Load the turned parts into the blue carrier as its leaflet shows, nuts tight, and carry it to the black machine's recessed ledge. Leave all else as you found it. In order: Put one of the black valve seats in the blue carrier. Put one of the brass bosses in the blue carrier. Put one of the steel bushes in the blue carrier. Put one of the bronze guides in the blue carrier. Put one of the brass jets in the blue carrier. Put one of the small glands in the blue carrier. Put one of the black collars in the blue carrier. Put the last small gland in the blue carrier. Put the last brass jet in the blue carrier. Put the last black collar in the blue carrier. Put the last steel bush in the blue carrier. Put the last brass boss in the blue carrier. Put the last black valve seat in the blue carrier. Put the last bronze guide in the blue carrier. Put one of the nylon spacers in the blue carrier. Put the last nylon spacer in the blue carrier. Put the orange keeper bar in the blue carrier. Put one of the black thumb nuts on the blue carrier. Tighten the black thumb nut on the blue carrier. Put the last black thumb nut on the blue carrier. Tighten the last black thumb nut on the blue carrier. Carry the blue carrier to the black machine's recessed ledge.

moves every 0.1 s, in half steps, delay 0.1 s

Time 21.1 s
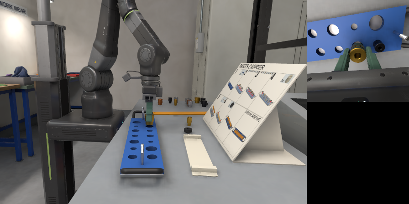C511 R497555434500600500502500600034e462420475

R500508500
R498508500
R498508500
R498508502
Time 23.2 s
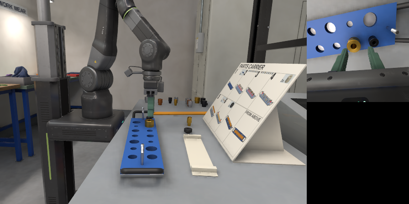C511 R499549438500600500508500600043e457418480

R551488595500530500500
R552498601502532500500
R554500601502534500500
R554502601502534500500
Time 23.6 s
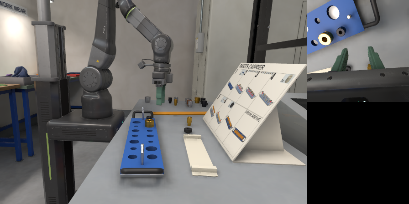C511 R509544458500600499530501595043e454417488

R554502601502532500500
R552502601502532500500
R553500599502532498500
R553500599502532498500
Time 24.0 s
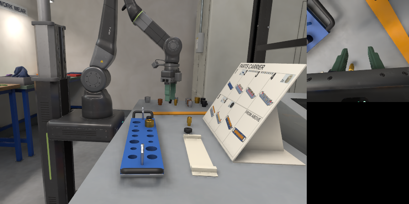C511 R521544479499600499552501585043e459418494

R554502601502532500500
R554502601502532500500
R551502599502532500500
R551500599502534500500
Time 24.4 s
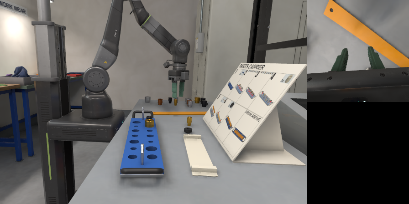C511 R532544501500600499571501570043e466420501

R554502601502534500500
R554502601502532500500
R551502599500532500500
R551500597500532498500
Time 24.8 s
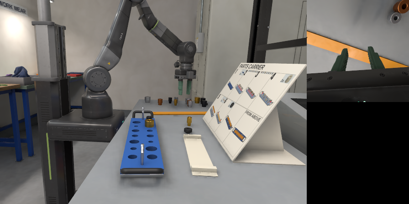C511 R544544522499600500586501551043e475425511

R548508590502530498500
R540524577502528500500
R528536552502522500500
R514540526502512498500
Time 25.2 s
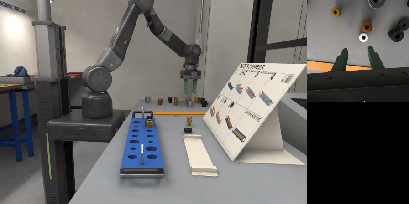C511 R554547542499600499595501530043e484432521

R503530508502504498500
R498514500
hold
R498498498500500500500
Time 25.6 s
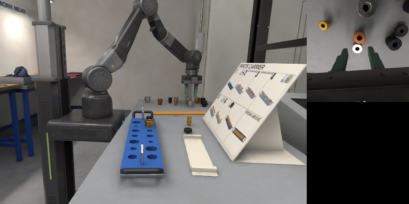C511 R556553546500600500597500525043e488435525

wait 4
R497498496
R497496494
hold
R498498498
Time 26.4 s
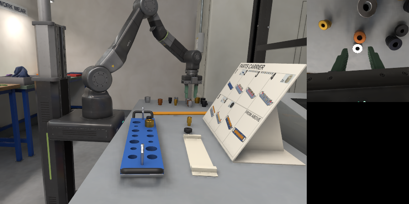C511 R556553545500600500597500525043e488435524

hold
R498500498
R495516497
R495536497
R497544496
